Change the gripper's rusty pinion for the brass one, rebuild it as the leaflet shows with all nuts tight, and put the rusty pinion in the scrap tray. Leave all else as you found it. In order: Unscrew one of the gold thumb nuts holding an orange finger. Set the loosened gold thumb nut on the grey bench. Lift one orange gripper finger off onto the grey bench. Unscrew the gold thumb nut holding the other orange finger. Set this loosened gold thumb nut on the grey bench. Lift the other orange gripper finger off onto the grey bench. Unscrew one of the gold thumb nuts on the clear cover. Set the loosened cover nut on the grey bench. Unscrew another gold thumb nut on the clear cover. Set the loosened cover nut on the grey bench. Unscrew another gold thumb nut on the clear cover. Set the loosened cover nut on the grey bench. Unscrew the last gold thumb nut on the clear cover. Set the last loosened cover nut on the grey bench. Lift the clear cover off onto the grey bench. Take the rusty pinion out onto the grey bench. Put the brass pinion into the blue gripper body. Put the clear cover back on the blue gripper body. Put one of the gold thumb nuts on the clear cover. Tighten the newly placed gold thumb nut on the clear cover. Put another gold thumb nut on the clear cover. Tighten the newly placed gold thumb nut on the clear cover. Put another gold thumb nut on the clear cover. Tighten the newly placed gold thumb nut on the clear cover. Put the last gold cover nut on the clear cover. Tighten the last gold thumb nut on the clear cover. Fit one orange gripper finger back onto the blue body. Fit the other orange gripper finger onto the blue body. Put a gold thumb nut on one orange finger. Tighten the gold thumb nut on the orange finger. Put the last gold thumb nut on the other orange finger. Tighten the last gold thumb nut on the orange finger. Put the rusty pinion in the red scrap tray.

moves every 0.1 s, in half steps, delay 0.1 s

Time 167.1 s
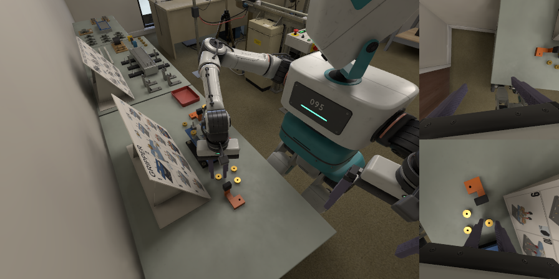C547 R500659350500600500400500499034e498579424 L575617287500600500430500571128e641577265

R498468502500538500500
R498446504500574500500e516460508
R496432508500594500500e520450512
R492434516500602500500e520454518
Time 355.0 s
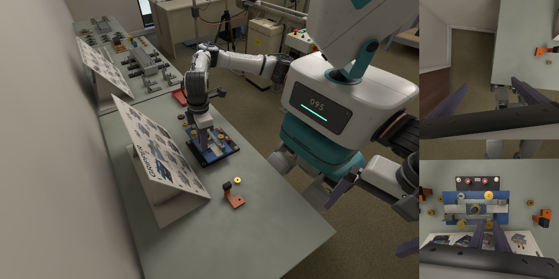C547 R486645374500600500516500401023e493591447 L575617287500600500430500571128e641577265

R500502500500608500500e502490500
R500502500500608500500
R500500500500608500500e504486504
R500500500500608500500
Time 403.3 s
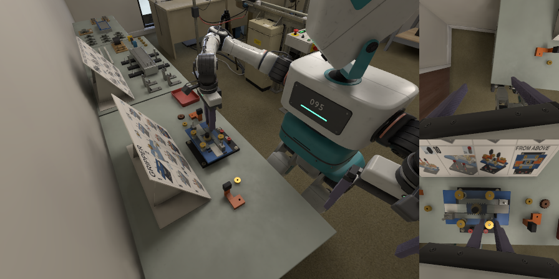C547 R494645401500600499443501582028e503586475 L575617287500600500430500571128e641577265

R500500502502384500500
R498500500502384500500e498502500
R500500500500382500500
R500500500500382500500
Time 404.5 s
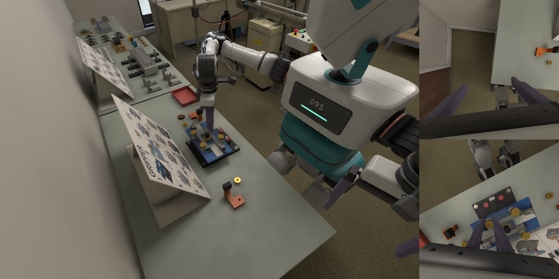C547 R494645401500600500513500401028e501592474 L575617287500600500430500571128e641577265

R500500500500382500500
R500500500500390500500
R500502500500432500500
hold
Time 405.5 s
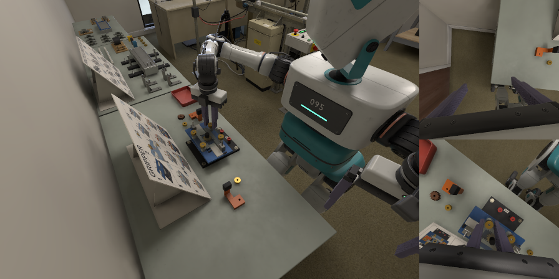C547 R494645401500600500584500446028e501593474 L575617287500600500430500571128e641577265

hold
hold
hold
hold
R500502500500508500500
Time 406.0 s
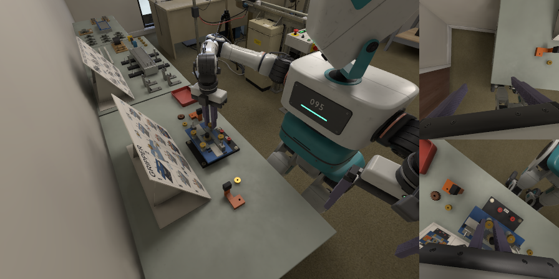C547 R494645401500600500584500446022e501593474 L575617287500600500430500571128e641577265

R500502500500546500500
R500502500500586500500e504488502
R500502500500604500500
R500502500500608500500
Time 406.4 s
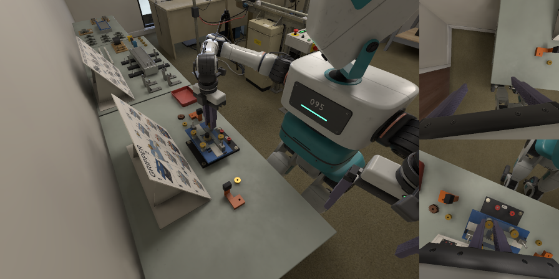C547 R494645401500600500553500415022e501591474 L575617287500600500430500571128e641577265

R500502500500608500500
R500502500500608500500
R500502500500608500500e504490504
R500502500500608500500
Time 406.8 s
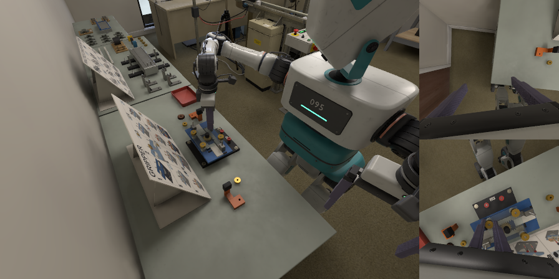C547 R494645401500600500474500403022e501590475 L575617287500600500430500571128e641577265

R500502500500608500500
R500502500500608500500
R500502500500608500500e504488502
R500502500500608500500
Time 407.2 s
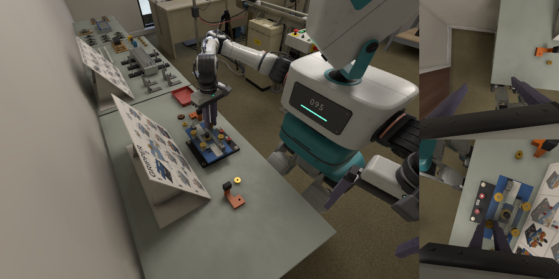C547 R494645401500600500412500453022e502589475 L575617287500600500430500571128e641577265

R500502500500608500500
R500502500500608500500
R500502500500608500500e504490502
R500502500500608500500
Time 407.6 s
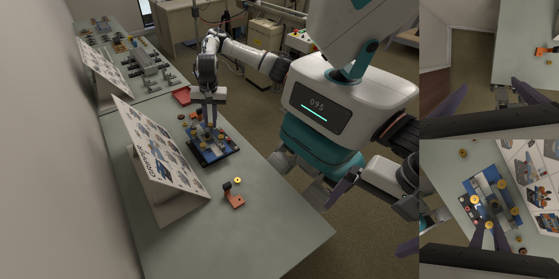C547 R494645401500600500405500532022e503587475 L575617287500600500430500571128e641577265

R500502500500608500500
R500502500500608500500
R500502500500608500500e504488502
R500502500500608500500
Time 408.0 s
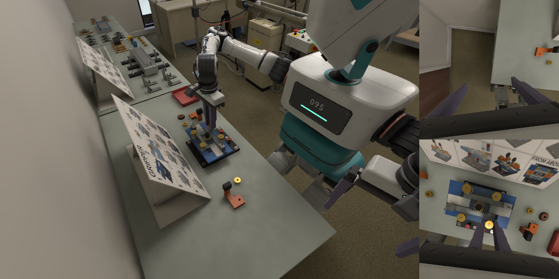C547 R494645401500600500459500591022e503585475 L575617287500600500430500571128e641577265

R500502500500608500500
R500502500500608500500
R500502500500608500500e504490502
R500502500498608500500
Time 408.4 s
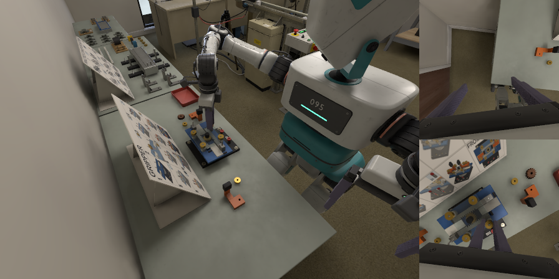C547 R494645401500600500539500592022e504584475 L575617287500600500430500571128e641577265

R500502500498608500500
R500502500500600500510e504488500
R500502500500562500506
hold
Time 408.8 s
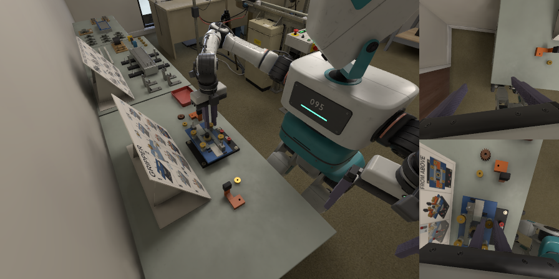C547 R494645401500600500591500541022e504581475 L575617287500600500430500571128e641577265

hold
R500500500500492500500
R500498500500450500500
R500498500500406500500
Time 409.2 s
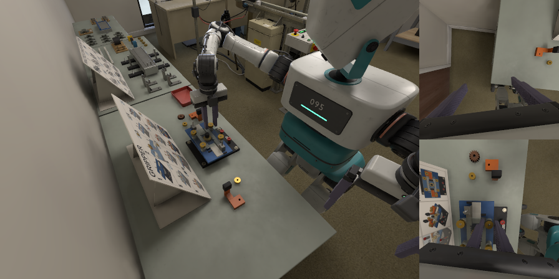C547 R494645401500600500590500544028e504582475 L575617287500600500430500571128e641577265

R498500500500388500500e498506500
R500500500500384500500
R500500498500382500500
R500500500500382500500
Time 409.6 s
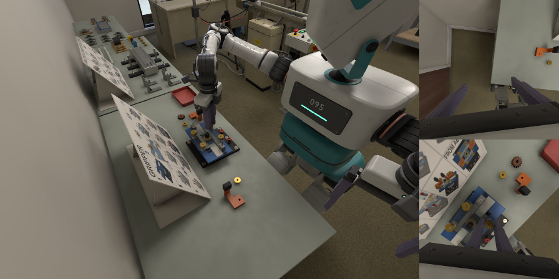C547 R494645401500600500516500599028e503584475 L575617287500600500430500571128e641577265

R500500500500384500500e498506500
R500500500500384502500
R500500500500382502500
R500500502502382500500e498504500
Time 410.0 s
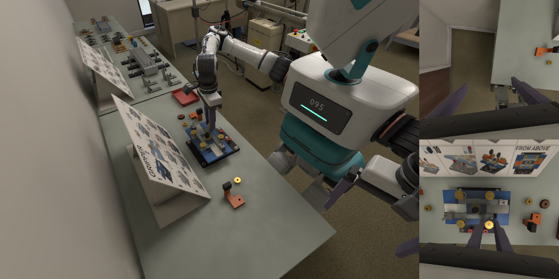C547 R494645401500600499442500582028e503587475 L575617287500600500430500571128e641577265

R500500500502384500500
R500500498500384500500
R500502500500384500500
R500500502500384500500e498506498
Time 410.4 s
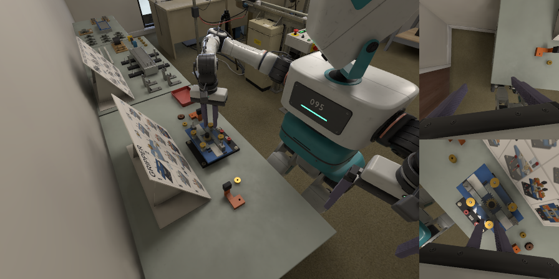C547 R494645401500600500400500507028e502589475 L575617287500600500430500571128e641577265

R500500500500382502500
R500500498500382502500
R500500500500384500500e498506498
R500500500500384500500
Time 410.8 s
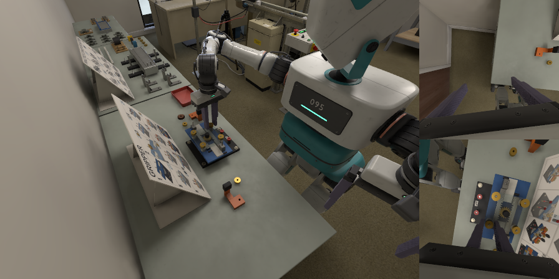C547 R494645401500600500432500427028e502590475 L575617287500600500430500571128e641577265

R500500500500382500500
R500500500500382500500e498504498
R500500500500384500500
R500500500500384502500
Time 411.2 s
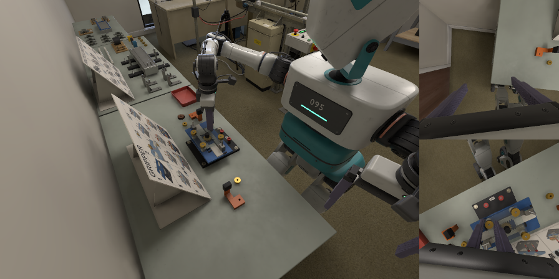C547 R494645401500600500514500401028e501591474 L575617287500600500430500571128e641577265

R500500500500382502500e500504502
R500500500500390500500
R500500500500432500500
hold
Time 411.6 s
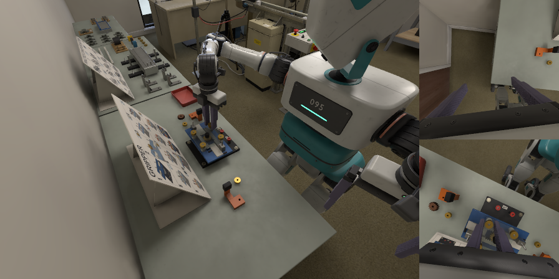C547 R494645401500600500583500445028e501593474 L575617287500600500430500571128e641577265

hold
hold
R500500500500500500472
hold
hold
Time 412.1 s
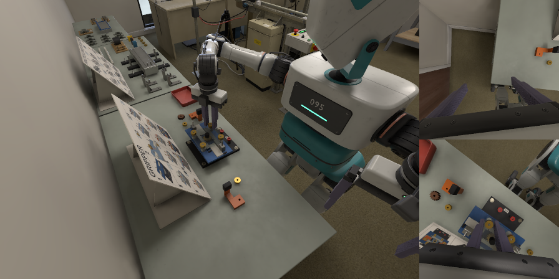C547 R494645401500600500584500446025e501593474 L575617287500600500430500571128e641577265

hold
hold
hold
R500500500500524500500
R500500500500568500500
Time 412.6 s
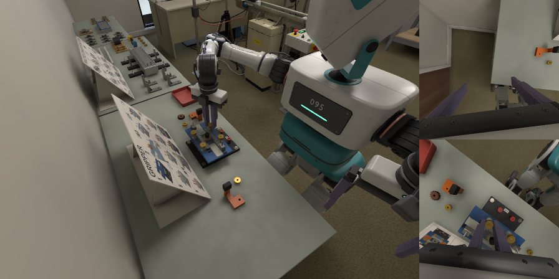C547 R494645401500600500583500444023e501593474 L575617287500600500430500571128e641577265

R500500500500598500500e502492500
R500500500500606500500
R500500500500608500500
R500500500500608500500e502492502
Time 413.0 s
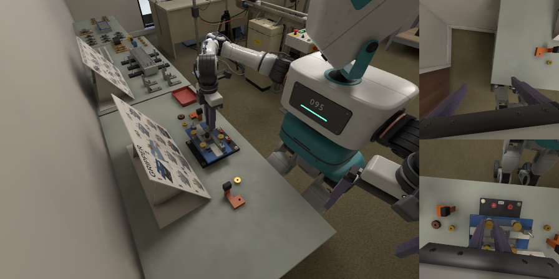C547 R494645401499600500525500403023e501592474 L575617287500600500430500571128e641577265

R500500500500608500500
R500500500498608500500
R500500500498608500500e504490502
R500500500500608500500
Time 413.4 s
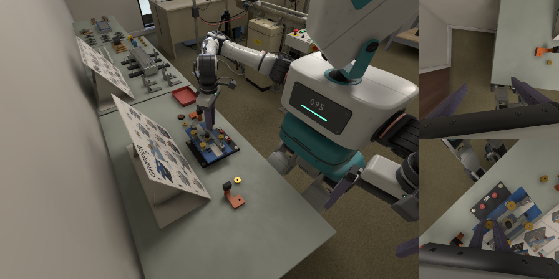C547 R494645401500600500438500422023e502590475 L575617287500600500430500571128e641577265

R500500500500608500500
R500500500498608500500
R500500500498608500500e504492502
R500500500500608500500
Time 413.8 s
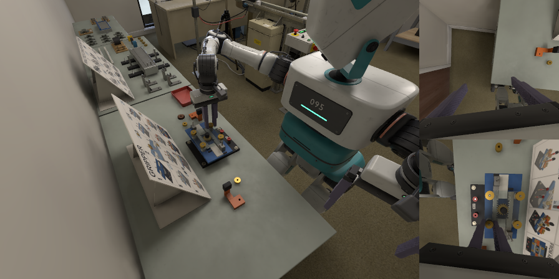C547 R494645401500600500402500482023e502588475 L575617287500600500430500571128e641577265

R500500500500608500500
R500500500500608500500e504490502
R500500500500608500500
R500500500500608500500
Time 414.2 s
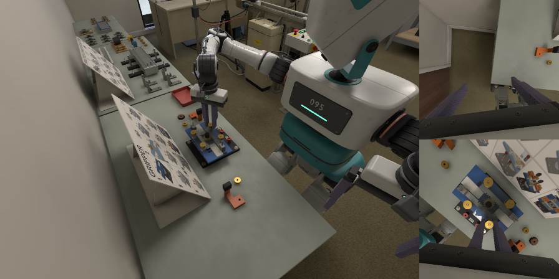C547 R494645401500600500419500559023e503587475 L575617287500600500430500571128e641578265

R500500500498608500500e504490502
R500500500498608500500
R500500500500608500500
R500500500500608500500e504488500
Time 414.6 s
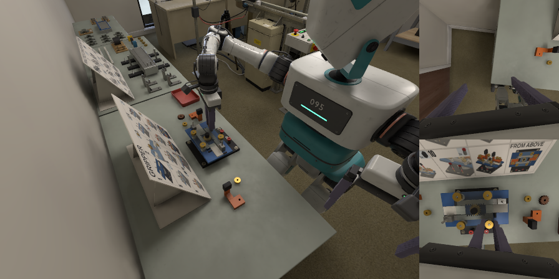C547 R494645401500600500488500599023e503585475 L575617287500600500430500571128e641577265

R500500500498608500500
R500500500498608500500
R500500500498608500500
R500500500498608500500e506488502
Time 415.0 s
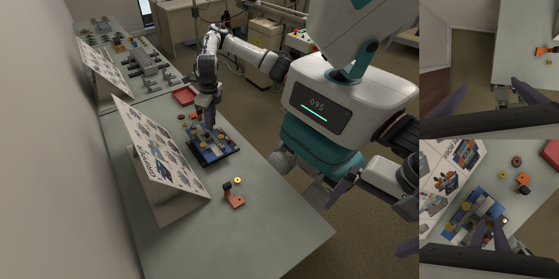C547 R494645401500600500572500569023e504583475 L575617287500600500430500571128e641577265

R498500500500584500510
R498500500500540500506
hold
hold
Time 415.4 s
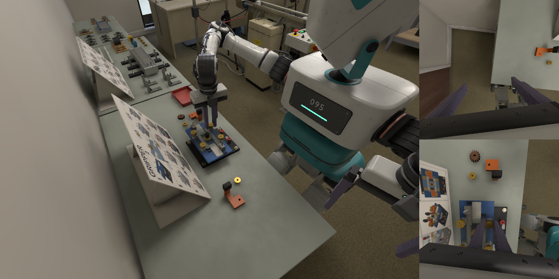C547 R494645401500600500593500537023e504582475 L575617287500600500430500571128e641577265

R500500500
hold
R500500500500474500500
R500500500500426500500
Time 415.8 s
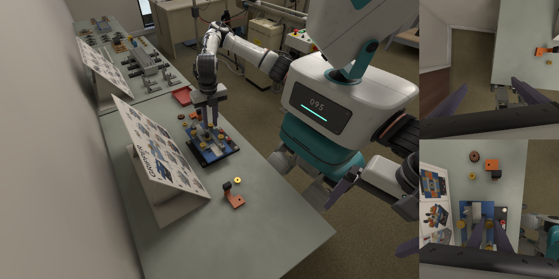C547 R494645401500600500592500540029e504582475 L575617287500600500430500571128e641577265

R500500500500394500500
R500500500500384500500e498506500
R500500500500384500500
R500500500500384500500
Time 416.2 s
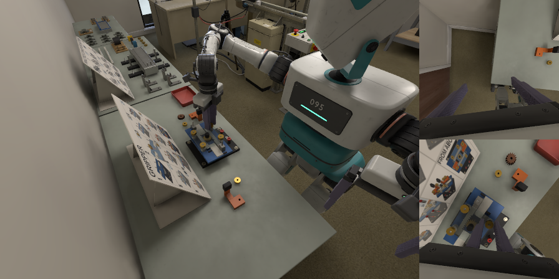C547 R494645401500600500527501596029e504584475 L575617287500600500430500571128e641577265

R500502500500382500500
R500500500500382500500e498504498
R500500500500384502500
R500500500500384502500
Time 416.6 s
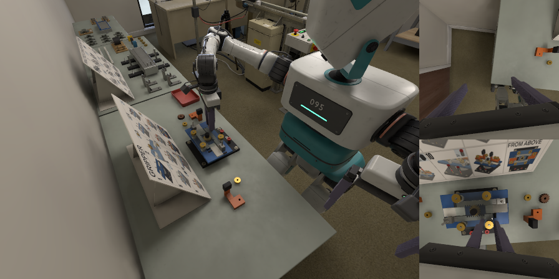C547 R494645401500600499451501587029e503586475 L575617287500600500430500571128e641577265

R500500502502382500500
R500500500502382500500e498502500
R500500500500384500500
R500500500500384500500
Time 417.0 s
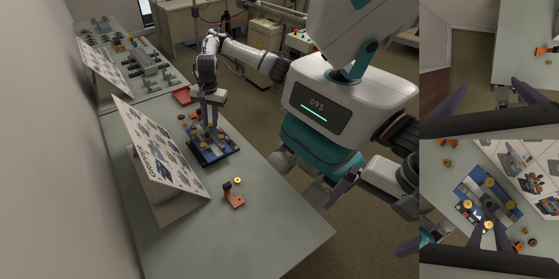C547 R494645401500600500402500517029e502588475 L575617287500600500430500571128e641577265

R500500500500384502500
R500500500500382502500e498506498
R500500500500382500500
R500500500500384500500
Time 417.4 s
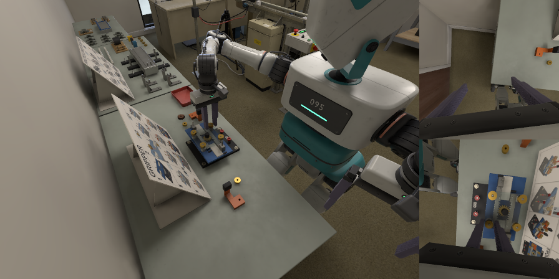C547 R494645401500600500424500435029e502590475 L575617287500600500430500571128e641577265

R500500500500384500500e498506498
R500500500500382500500
R500500498500382502500e500502502
R500500500500384502500
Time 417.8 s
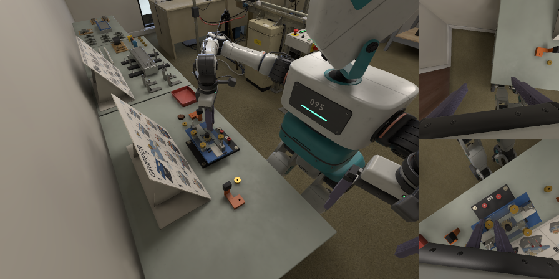C547 R494645401500600500503500400029e501591475 L575617287500600500430500571128e641577265

R500500500500384500500
R500500500500384500500
R500500500500410500500e500502502
R500500500500456500500
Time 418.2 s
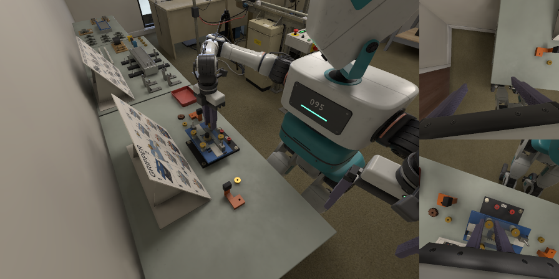C547 R494645401500600500578500437029e501593474 L575617287500600500430500571128e641577265

hold
hold
R500500500500500500471
hold
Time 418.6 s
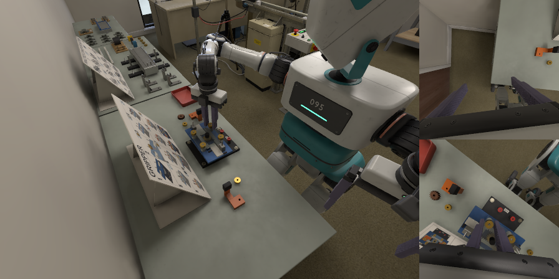C547 R494645401500600500584500446029e501593475 L575617287500600500430500571128e641577265

hold
hold
R500500500500508500500
R500500500500546500500
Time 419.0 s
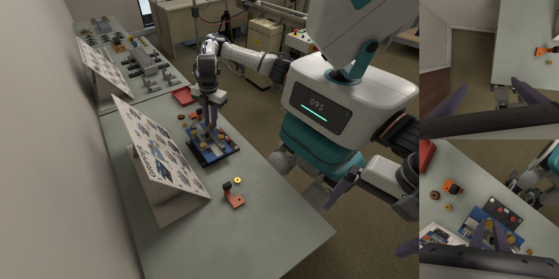C547 R494645401500600500583500444023e501593474 L575617287500600500430500571128e641577265

R500500500500586500500
R500500500500604500500e502492502
R500500500500606500500
R500500500500606500500
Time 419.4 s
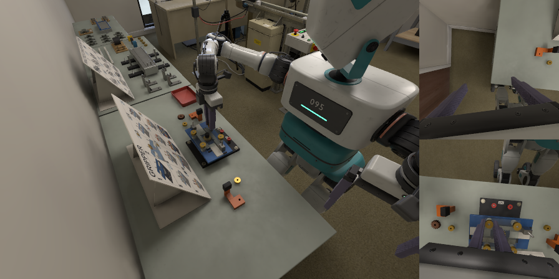C547 R494645401500600500526500403023e501591475 L575617287500600500430500571128e641577265

R500500500500608500500e502494502
R500500500500608500500
R500500500500608500500e504488502
R500500500498608500500
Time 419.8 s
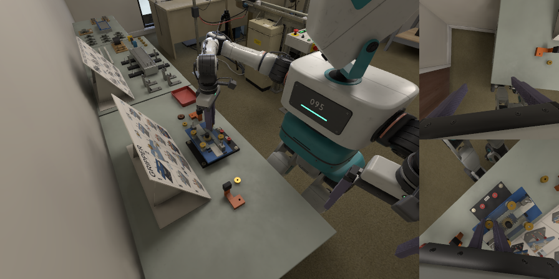C547 R494645401500600500439500421023e502590475 L575617287500600500430500571128e641577265

R500500500498608500500
R500500500500606500500
R500500500500606500500e502492500
R500500500498608500500
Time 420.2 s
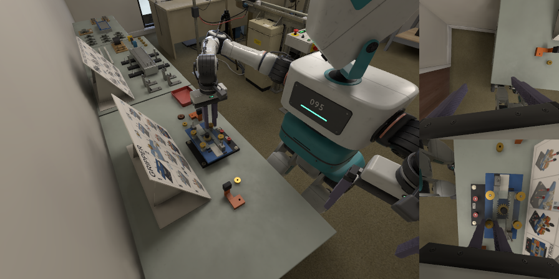C547 R494645401500600500402500480023e502589475 L575617287500600500430500571128e641577265

R500500500498608500500
R500500500500608500500e502492500
R500500500500608500500
R498500500500608500500e504488500
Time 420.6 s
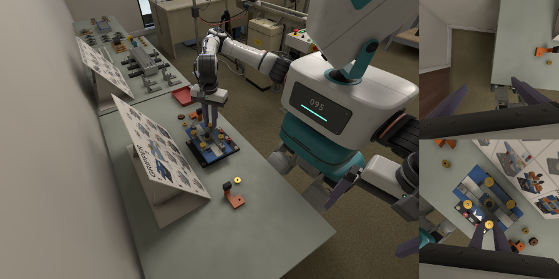C547 R494645401500600500418500558023e503587475 L575617287500600500430500571128e641577265

R498500500500606500500
R498500500500606500500
R498500500500608500500e504488502
R500500500500610500500
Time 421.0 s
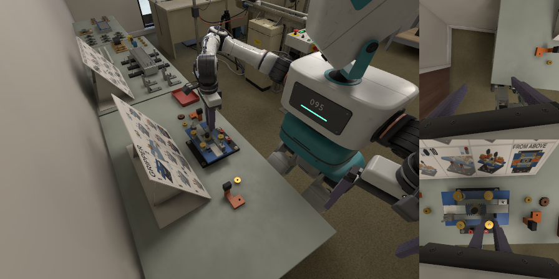C547 R494645401500600500486500599022e503585475 L575617287500600500430500571128e641577265

R500500500500608500500
R500500500498608500500
R500500500498602500500e504492502
R500500500500566500500
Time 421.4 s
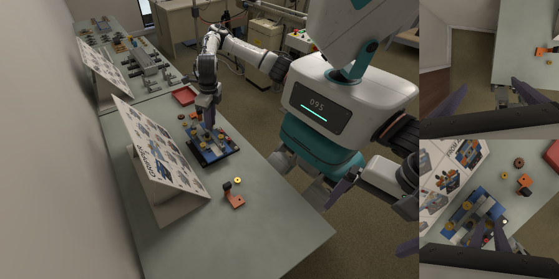C547 R494645401500600500560501580023e504584476 L575617287500600500430500571128e641577265

hold
hold
hold
R500500500500532500500
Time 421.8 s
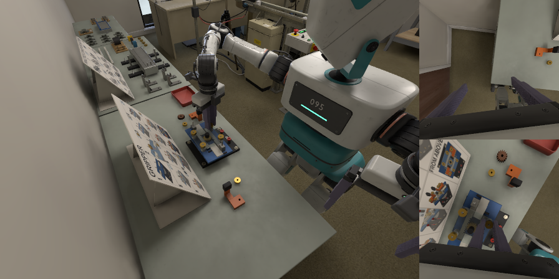C547 R494645401500600500570500571022e504583475 L575617287500600500430500571128e641577265

R500500500500558500500
R500500500500542500500
hold
hold
